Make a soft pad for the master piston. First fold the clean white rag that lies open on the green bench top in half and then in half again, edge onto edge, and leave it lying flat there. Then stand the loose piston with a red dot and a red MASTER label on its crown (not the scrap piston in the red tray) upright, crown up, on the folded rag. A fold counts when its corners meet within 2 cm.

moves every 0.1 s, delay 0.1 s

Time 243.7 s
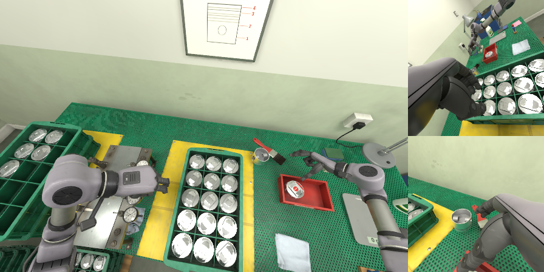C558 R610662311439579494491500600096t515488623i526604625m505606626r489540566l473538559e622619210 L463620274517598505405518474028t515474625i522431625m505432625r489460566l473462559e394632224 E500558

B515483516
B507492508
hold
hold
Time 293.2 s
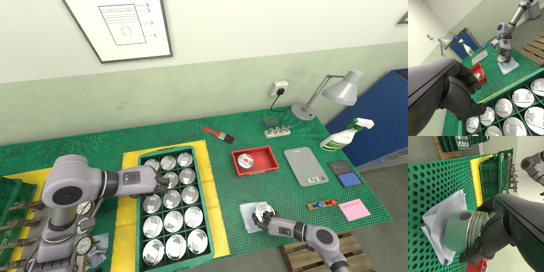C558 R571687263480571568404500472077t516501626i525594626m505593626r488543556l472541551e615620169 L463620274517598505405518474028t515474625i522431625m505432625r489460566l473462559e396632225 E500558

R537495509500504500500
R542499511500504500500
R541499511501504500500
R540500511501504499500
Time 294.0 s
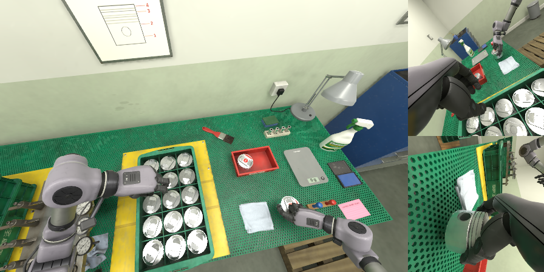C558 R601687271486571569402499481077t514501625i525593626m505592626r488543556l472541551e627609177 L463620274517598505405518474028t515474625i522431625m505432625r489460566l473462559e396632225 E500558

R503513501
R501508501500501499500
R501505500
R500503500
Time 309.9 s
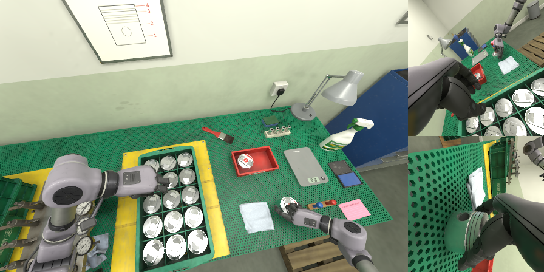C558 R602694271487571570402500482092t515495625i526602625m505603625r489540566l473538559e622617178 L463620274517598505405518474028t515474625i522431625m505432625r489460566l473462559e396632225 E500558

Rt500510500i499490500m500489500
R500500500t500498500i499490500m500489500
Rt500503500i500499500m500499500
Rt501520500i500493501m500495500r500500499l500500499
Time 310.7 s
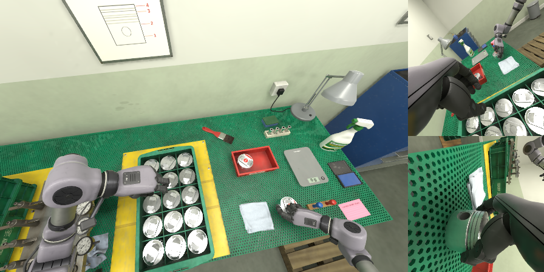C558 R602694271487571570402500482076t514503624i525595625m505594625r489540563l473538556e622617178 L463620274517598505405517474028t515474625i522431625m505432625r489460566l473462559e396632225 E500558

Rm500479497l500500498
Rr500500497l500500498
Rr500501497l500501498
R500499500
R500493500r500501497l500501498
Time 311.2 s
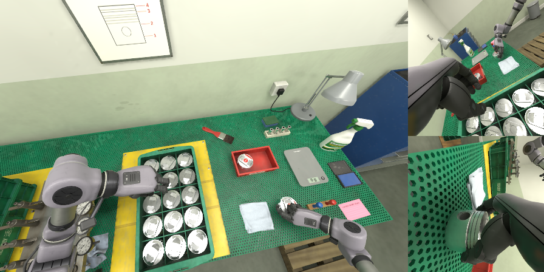C558 R602694271487571569402500482076t514503624i525595625m505594625r488541559l473538554e622617178 L463620274517598505405518474028t515474625i522431625m505432625r489460566l473462559e396632225 E500558

R499487500
R497481499
R493479498t504543492r500501499l500501499
R483484496
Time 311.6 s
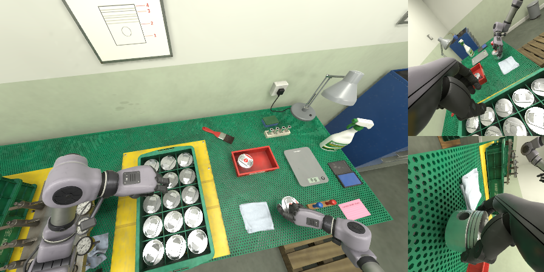C558 R601688271487571569402500482076t514503624i525595625m505594625r488542556l473539552e625612178 L463620274517598505405518474028t515474625i522431625m505432625r489460566l473462559e396632225 E500558

R473491494
R468497492
R467498491
R467498491
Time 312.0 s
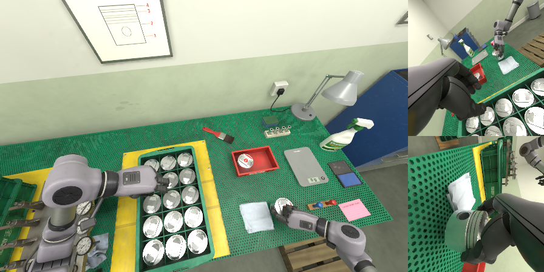C558 R590685268488571570402500482076t515503624i525595625m505594625r488543556l472540551e627608175 L463620274517598505405517474028t515474625i522431625m505432625r489460566l473462559e396632225 E500558

R467499492
R467501492
R467503492
R472504493
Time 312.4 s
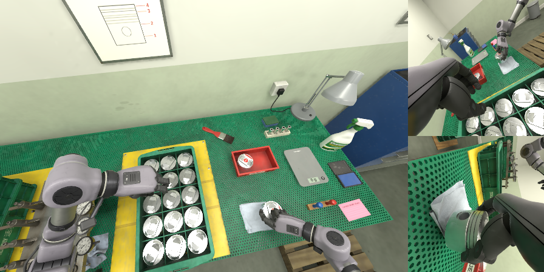C558 R576685264488571570402500483076t515503624i525595625m505594625r488543556l472540551e621613170 L463620274517598505405517474028t515474625i522431625m505432625r489460566l473462559e396632225 E500558

R478505494
R488507497
R495508499
R499505500
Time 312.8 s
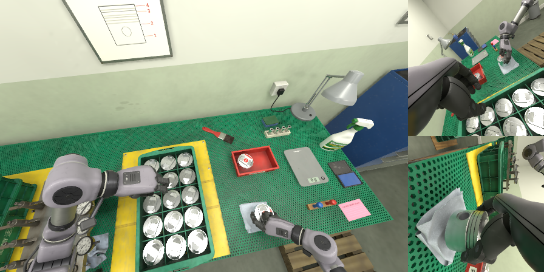C558 R569688262488571570402500482076t515503624i525595625m505594625r488543556l472540551e614620166 L463620274517598505405517474028t515474625i522431625m505432625r489460566l473462559e396632225 E500558

hold
hold
R501503500
R501506500
R500507500
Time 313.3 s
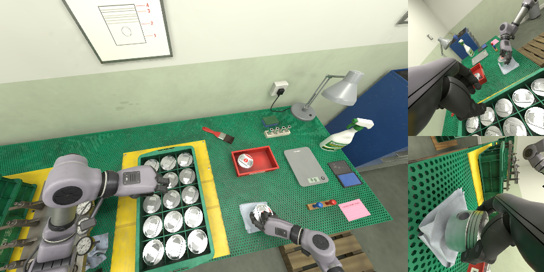C558 R568689263487571570402500482076t515503624i525595625m505594625r488543556l472540551e612622166 L463620274517598505405518474028t515474625i522431625m505432625r489460566l473462559e396632225 E500558

R500505499
R500504500
R501503500
hold
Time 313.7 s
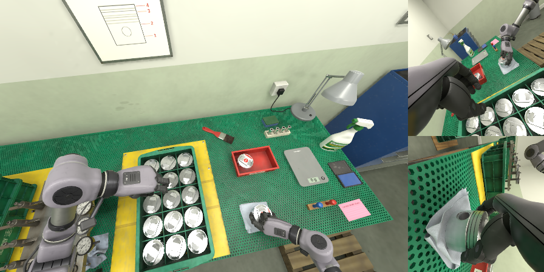C558 R568692262487571570402500482076t515503624i525595625m505594625r488543556l472540551e610624166 L463620274517598505405517474028t515474625i522431625m505432625r489460566l473462559e396632225 E500558

hold
hold
R500500500t502523499i499488501m500489500
Rt501500500i500500501m500499500
Rt500499500i500501500m500501500
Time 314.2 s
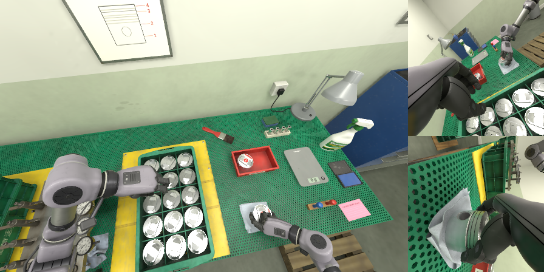C558 R568693262487571570402500482076t515503624i525595625m505594625r488543556l472540551e609624166 L463620274517598505405517474028t515474625i522431625m505432625r489460566l473462559e396632225 E500558

hold
Rt499500500i500501500m500501500
Rm500501500
Rt500496500i500504500m500505500
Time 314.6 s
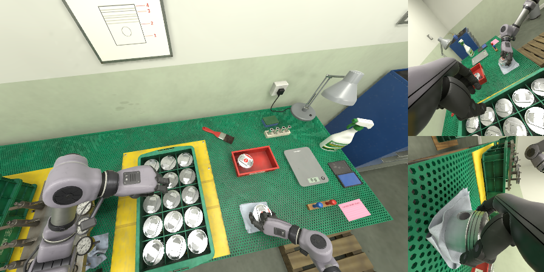C558 R568693262487571570402500482081t515500624i525597625m505596625r488543556l472540551e609624166 L463620274517598505405517474028t515474625i522431625m505432625r489460566l473462559e396632225 E500558

Rt500490499i501507499m500508500r500498505l500499504
Rt500489499i501507499m500509500r500499505
Rt500490499r500500506l500499505
Rr500499506l500499504
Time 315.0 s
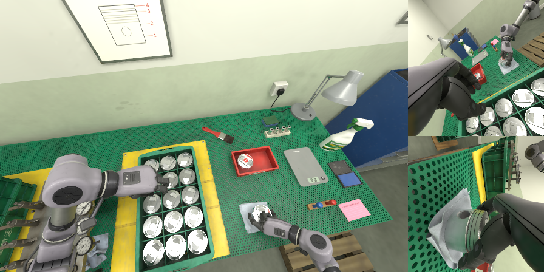C558 R568693262487571570402500482096t515492624i526605625m505604625r488541559l473539554e609624166 L463620274517598505405517474028t515474625i522431625m505432625r489460566l473462559e396632225 E500558

Rt501499500l500499504
hold
Rr500500501
Rr500500501
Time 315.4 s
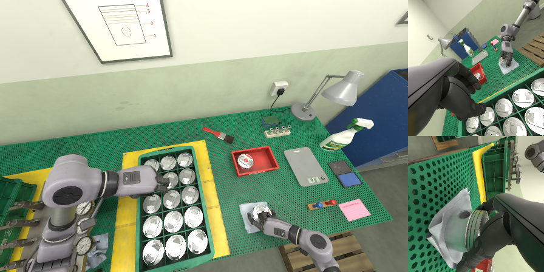C558 R568693262487571570402500482096t515488623i526605625m505606625r489540565l473538559e609624166 L463620274517598505405518474028t515474625i522431625m505432625r489460566l473462559e396632225 E500558

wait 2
R499492503
R499483506
R499474509
R500468511
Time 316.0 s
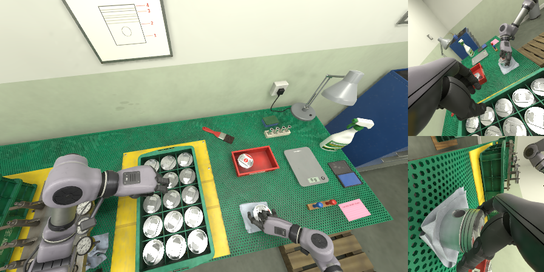C558 R568689264487571570402500482096t515488623i526605625m505606625r489540566l473538559e612622166 L463620274517598505405517474028t515474625i522431625m505432625r489460566l473462559e396632225 E500558

R507467514499500500500
R516471517498500499500
R526476520496500499500
R532479522496500499500
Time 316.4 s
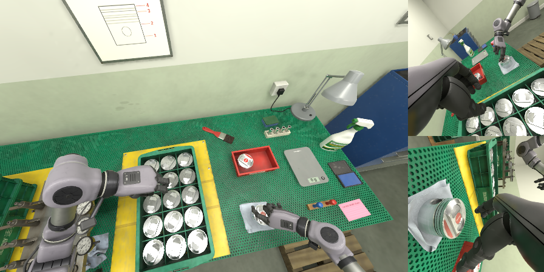C558 R571676269488572568402500482096t515488623i526605625m505606625r489540566l473538559e624612174 L463620274517598505405518474028t515474625i522431625m505432625r489460566l473462559e396632225 E500558

R535482523495500499500
R536482524495500499500
R535482523496500499500
R535483522496501499500
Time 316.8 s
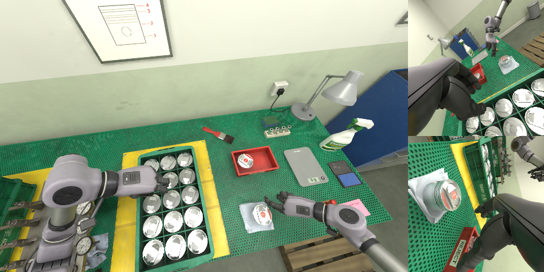C558 R585668278488577562402500482096t515488623i526605625m505606625r489540566l473538559e635598187 L463620274517598505405518474028t515474625i522431625m505432625r489460566l473462559e396632225 E500558

R532485520496501499500
R527487518496500499500
R518491512497500499500
R512494508
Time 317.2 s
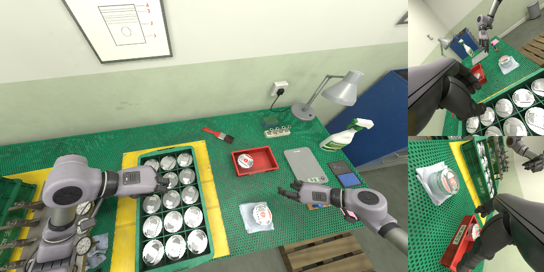C558 R599662287489581558402500482096t515488623i526605625m505606625r489540566l473538559e639591195 L463620274517598505405518474028t515474625i522431625m505432625r489460566l473462559e396632225 E500558

R507497504
hold
hold
R499500500
